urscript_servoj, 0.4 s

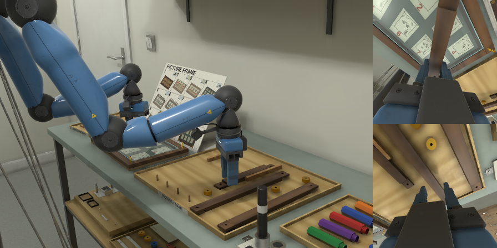R joints 26 18 90 0 -109 -5, 492 -420 934, -1 0 -100, -37 -93 1, 44. L joints -21 9 103 1 -112 59, 454 68 937, 0 -1 -100, 61 -79 0, 30. Torso joints 761. Base. Camera -209 -1311 1470, 51 80 -31, 83 -55 -5
servoj([0.4586, 0.3160, 1.5774, -0.0058, -1.8982, -0.0820]) # right
rq_move(136) # right
servoj([-0.3721, 0.1606, 1.8020, 0.0102, -1.9626, 1.0326]) # left
rq_move(173) # left
set_torso([0.761])
set_base([0.000, 0.000, 0.0000])

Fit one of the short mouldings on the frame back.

servoj([0.3186, 0.3966, 1.4474, -0.0048, -1.8418, -0.1557]) # right
servoj([-0.1785, 0.1199, 1.8491, 0.0053, -1.9728, 0.6145]) # left
rq_move(254) # left
set_base([0.000, 0.000, 0.0002])
